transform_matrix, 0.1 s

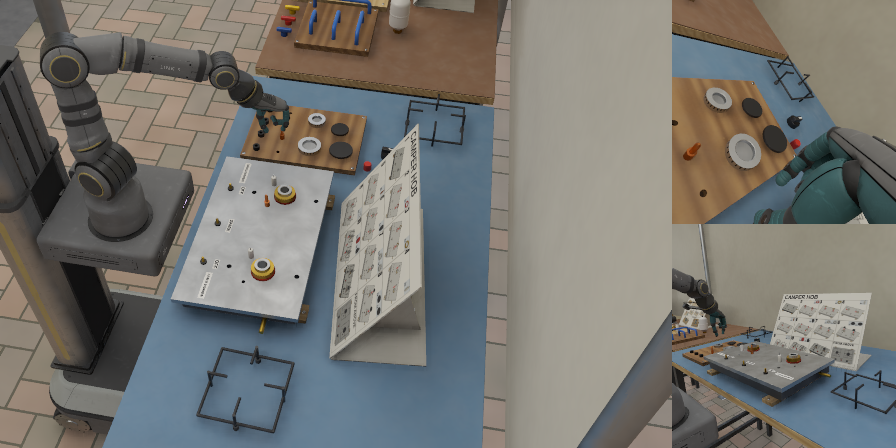R 386 216 110, 0 0 -100, 93 36 0, 16, tips 13 20 105, 12 59 105, 6 36 62. Base. Camera 713 -1008 1229, -9 65 -76, 98 17 3
matrix: -0.364 0.931 -0.003 0.386 0.931 0.364 0.001 0.216 0.002 -0.002 -1.000 0.110; gripper: 0.016; thumb: 0.013 0.020 0.105; index: 0.012 0.059 0.105; middle: 0.006 0.036 0.062
base: 0.000 0.000 0.000

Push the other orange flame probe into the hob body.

matrix: -0.487 0.873 0.002 0.384 0.873 0.487 0.003 0.261 0.001 0.003 -1.000 0.089
